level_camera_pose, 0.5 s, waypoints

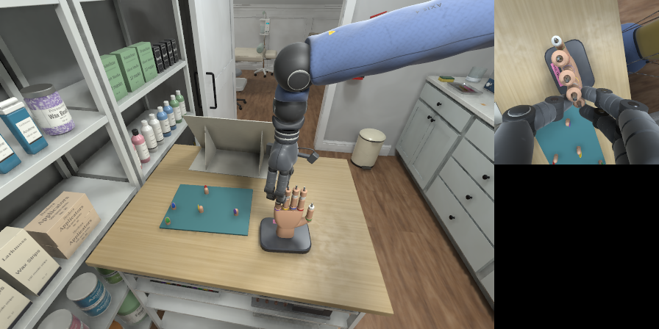R 96 480 481, 0 100 -7, -46 -6 -88, 9, tips 0 -17 177, 15 15 178, -15 15 178. Camera 1569, 0 62 79, 100 0 0
R524620370500600493454494412009t500500500i500500500m500500500

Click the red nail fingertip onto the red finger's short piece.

R524620370500600493454494412024t500493500i500508500m500507500
